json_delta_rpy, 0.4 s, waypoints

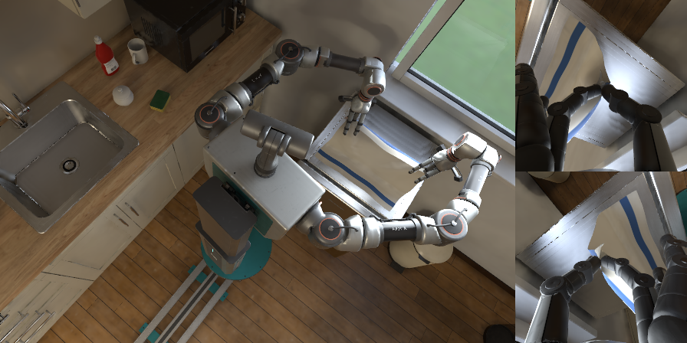R 656 -420 248, -1 1 -100, -92 39 2, 0, tips 0 -9 145, 23 77 145, 0 7 147, -23 77 145. L 607 -30 248, -1 0 -100, 80 60 -1, 0, tips 0 9 145, 23 -87 142, 0 -7 146, -23 -78 145. Base. Camera -297 -183 1454, 33 19 -93, 70 -71 10

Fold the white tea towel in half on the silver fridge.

{"right": {"position": {"x": 61.3, "y": 7.9, "z": -54.9}, "rotation": {"roll": -0.2, "pitch": -0.7, "yaw": 0.1}, "thumb": {"thumb_x": 0.0, "thumb_y": 30.4, "thumb_z": -19.6}, "index": {"index_x": 0.0, "index_y": 0.5, "index_z": -0.4}, "middle": {"middle_x": 0.0, "middle_y": -43.8, "middle_z": -34.6}, "ring": {"ring_x": 0.0, "ring_y": 0.5, "ring_z": -0.4}}, "left": {"position": {"x": 61.0, "y": 7.2, "z": -54.3}, "rotation": {"roll": -0.1, "pitch": -0.7, "yaw": 0.0}, "thumb": {"thumb_x": 0.0, "thumb_y": -31.1, "thumb_z": -19.6}, "index": {"index_x": 0.0, "index_y": -2.1, "index_z": -2.3}, "middle": {"middle_x": 0.0, "middle_y": 42.6, "middle_z": -33.3}, "ring": {"ring_x": 0.0, "ring_y": -0.5, "ring_z": 0.0}}, "base": {"forward": -0.1, "left": 0.0, "turn_left": 0.0}}
